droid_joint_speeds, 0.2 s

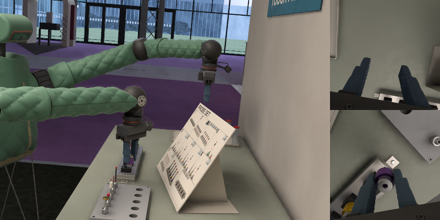R joints 102 43 -96 109 -82 89 -101, 739 -151 926, 1 -1 -100, -24 -97 0, 27. L joints 121 43 -111 82 111 -93 53, 873 329 1092, 0 0 -100, 30 -95 0, 46. Torso joints 513. Base. Camera 1301 -1466 1375, -32 93 -19, 94 34 8

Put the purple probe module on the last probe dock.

[0.04, -0.12, -0.05, 0.15, 0.02, -0.07, 0.26, 1.00, 0.00, 0.00, 0.00, 0.00, 0.00, 0.00, 0.00, 0.58, 0.004, 0.000, 0.000, 0.00]
